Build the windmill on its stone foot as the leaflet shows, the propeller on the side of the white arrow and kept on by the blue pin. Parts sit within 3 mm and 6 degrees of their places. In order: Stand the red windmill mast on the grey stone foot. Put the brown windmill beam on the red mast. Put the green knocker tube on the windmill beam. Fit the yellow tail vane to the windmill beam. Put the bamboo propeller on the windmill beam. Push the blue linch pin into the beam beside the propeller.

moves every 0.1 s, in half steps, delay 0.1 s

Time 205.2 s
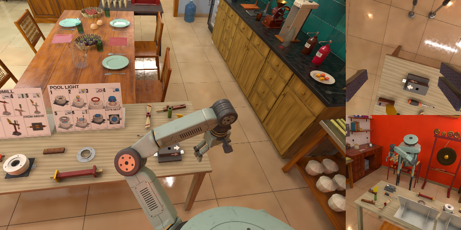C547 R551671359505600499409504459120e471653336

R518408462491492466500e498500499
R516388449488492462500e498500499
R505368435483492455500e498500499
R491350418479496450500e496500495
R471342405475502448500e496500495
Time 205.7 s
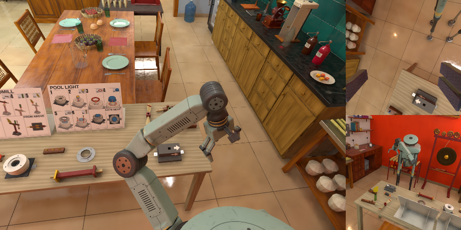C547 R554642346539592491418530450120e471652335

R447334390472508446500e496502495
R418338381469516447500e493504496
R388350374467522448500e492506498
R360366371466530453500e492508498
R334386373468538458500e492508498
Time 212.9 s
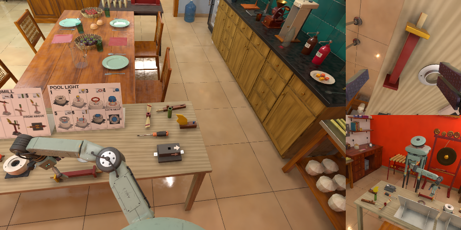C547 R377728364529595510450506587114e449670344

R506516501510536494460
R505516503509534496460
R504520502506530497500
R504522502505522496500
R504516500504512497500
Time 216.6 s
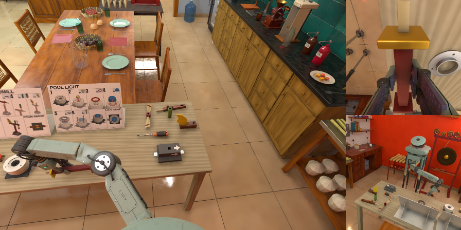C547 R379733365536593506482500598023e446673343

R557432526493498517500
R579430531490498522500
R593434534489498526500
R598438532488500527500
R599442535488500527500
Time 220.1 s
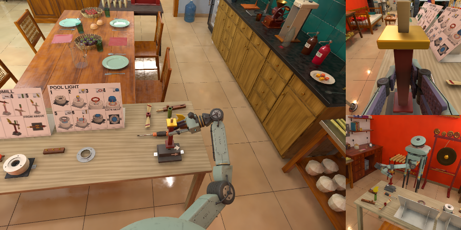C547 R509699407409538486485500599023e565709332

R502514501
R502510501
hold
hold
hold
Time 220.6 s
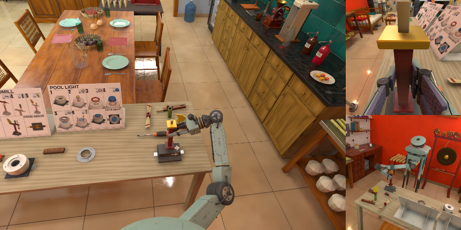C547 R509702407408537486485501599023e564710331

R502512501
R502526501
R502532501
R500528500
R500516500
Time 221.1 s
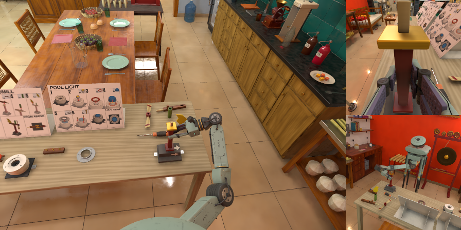C547 R510707408408537486485501599023e564712331

hold
hold
R500500500500500500521
hold
hold
hold
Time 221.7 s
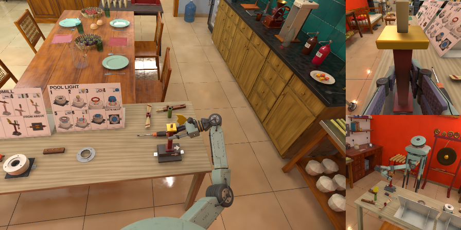C547 R510708407408537486485501599032e564714330

hold
hold
R508496502
R522488505
R536482505
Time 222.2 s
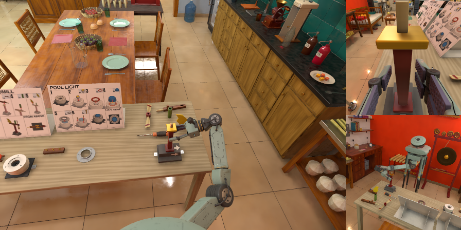C547 R511708408408537486485501599045e564712331

R542482506
R542482506
R538486505
R527490501
R512496499
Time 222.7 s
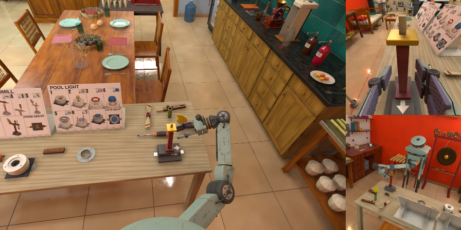C547 R521703409408537486485501599045e564707332

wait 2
R500500500
hold
B502497500
B504493500
B508488500
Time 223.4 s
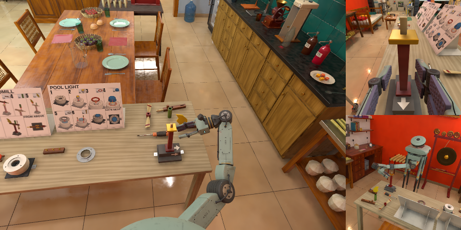C547 R523703409408538486485500599045e565706333

B511484500
B514480500
B517476500
B520472500
B522468500
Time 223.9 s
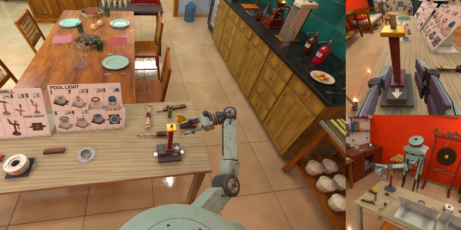C547 R532703418408538486485500599045e575706343

B524465500
B526462500
B527461500
B528459500
B530457500
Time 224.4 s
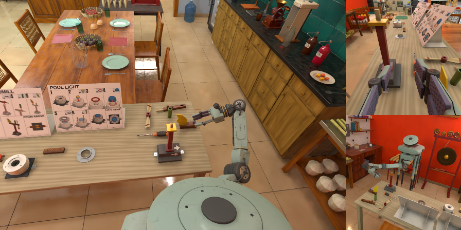C547 R549703435408538486485501599045e593706360

B530456500
B530456500
B530456500
B530457500
B529458500
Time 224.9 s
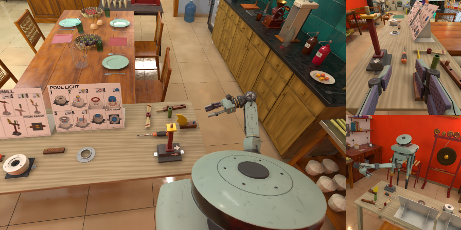C547 R568703452408537486485501599045e610706376

B527460500
B526462500
B525464500
B523467500
B520471500
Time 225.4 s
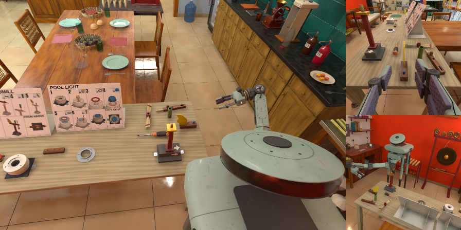C547 R587703470408537486485501599045e629706393

B517475500
B514479500
B511484500
B509488500
B506493500
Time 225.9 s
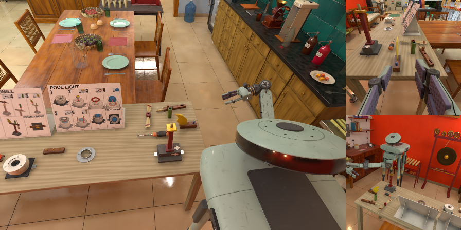C547 R598703481408537486485501599045e640706404

hold
hold
hold
R485502503489506492496
R468508510478514482500
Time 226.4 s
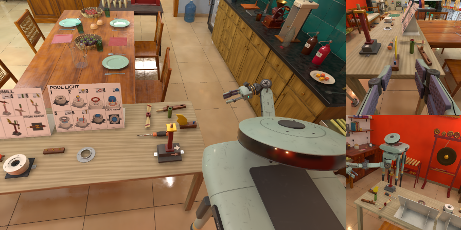C547 R599703482408538486486501599045e642706406

R450512514469522472500
R437514516463530467500
R430516521462536466500
R426514524462540469500
R428516525466542470500
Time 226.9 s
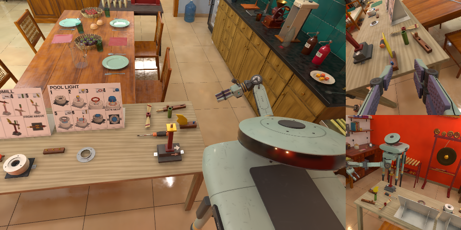C547 R586706486418556492510530595041e642701406

R431516527467544469500
R432516525469546470500
R433514523469546472500
R429516523471548473500
R427516522471550473500
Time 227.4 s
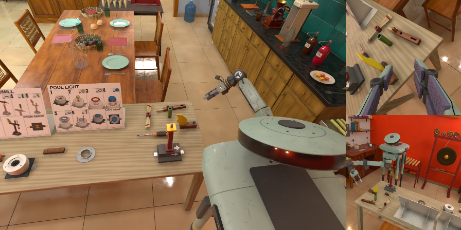C547 R565711494437577502560548565041e635686413

R432516521475550475500
R435514520477552474500
R435516520479554475500
R435518520479554475500
R436518518481556476500
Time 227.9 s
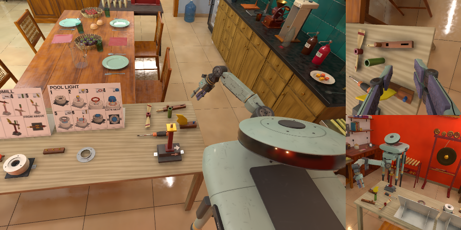C547 R549715499456590507588541523041e624675419

R435516515484556475500
R439516513488556476500
R442518512490558476500
R443520508492556477500
R444522504494556477500
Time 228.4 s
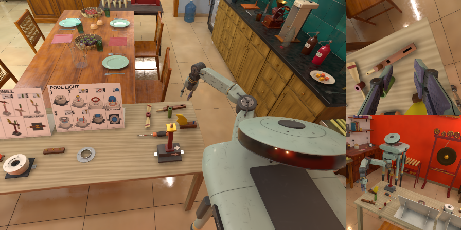C547 R532720503482598509593520470041e600665427

R441522500499558477500
R440522497502558476500
R443524497504558475500
R446528494507556474500
R452532492509552475500
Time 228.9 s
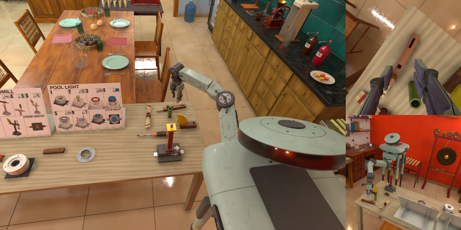C547 R517726503508599509567501426041e573665431

R455532492511548479500
R466534491511538483500
R477530492509528487500
R488520496506516492500
hold
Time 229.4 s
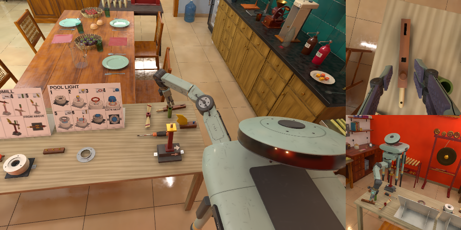C547 R507734501530595510533499406041e551672430

hold
R500500500500500500500
hold
hold
hold
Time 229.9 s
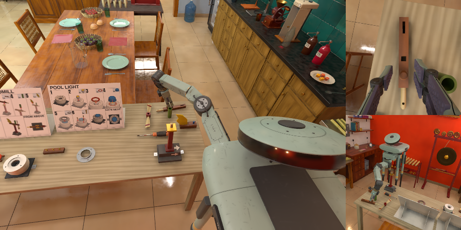C547 R506735501531594510531500405041e550673430

hold
R502502501
R502504501
hold
R500502500
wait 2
R502524501
R503546499
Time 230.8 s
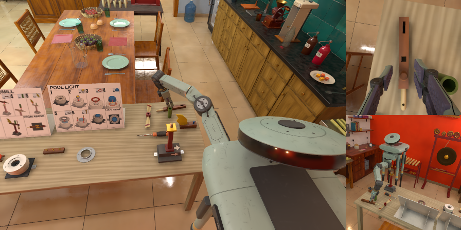C547 R506736501531594510531500405041e550673430

R504558500
R504550502
R503530499499500502500
hold
R500500500
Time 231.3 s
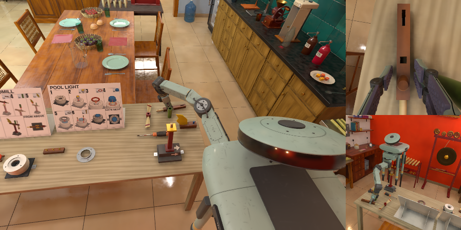C547 R507748501531595510531500405041e552678431

hold
R500500500500500500460
hold
hold
hold
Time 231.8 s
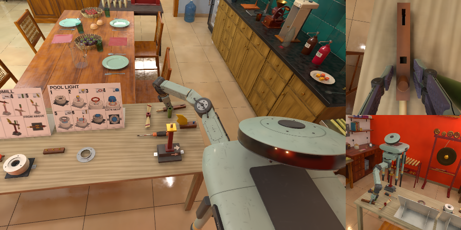C547 R507748501531595510531500405031e552678431

hold
hold
hold
hold
R500496500
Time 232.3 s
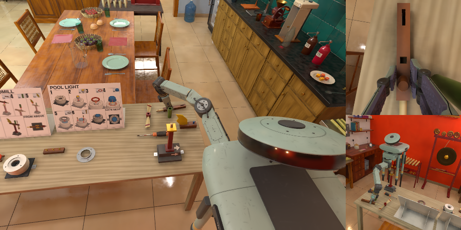C547 R507748501531595510531500405024e552678431

R498476499
R496450498
R498434499
R500438500
R500460500
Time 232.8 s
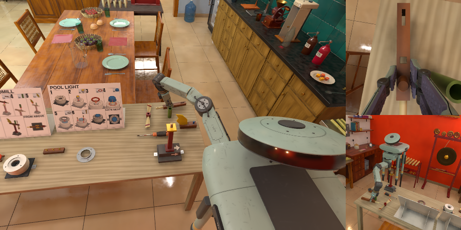C547 R507739501531595510531500405023e552674431

R500486500
hold
hold
R500472496496488500500
R499442488492474502500
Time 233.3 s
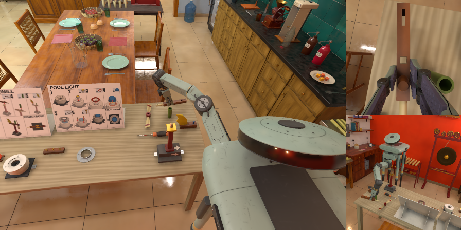C547 R507733501531595510532500405023e551671430

R499428477488458505500
R499430468486448506500
R500436462486442506500
R503440456486440506500
R503446452486440506500e560468494
